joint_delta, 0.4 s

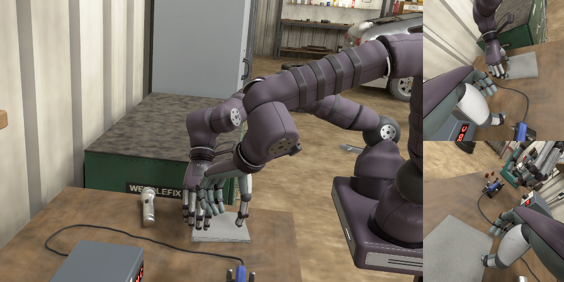R joints -6 67 51 76 -41 49 -38, 579 222 928, 0 -1 -100, -12 99 -1, 48, tips 15 10 139, 21 74 140, 4 74 140, -13 74 136, -27 77 121. L joints 16 8 -4 99 20 53 -79, 510 385 1035, 0 0 -100, -70 71 0, 47, tips 15 -11 139, 21 -73 140, 4 -74 140, -12 -75 136, -27 -77 121. Torso joints 514. Camera 483 1233 1482, 8 -94 -32, -99 -11 7

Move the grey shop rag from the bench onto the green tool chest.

R508521483512492466490501t500500500m500500500r500500500l500500500 Lt500500500i500500500m500500500r500500500l500500500
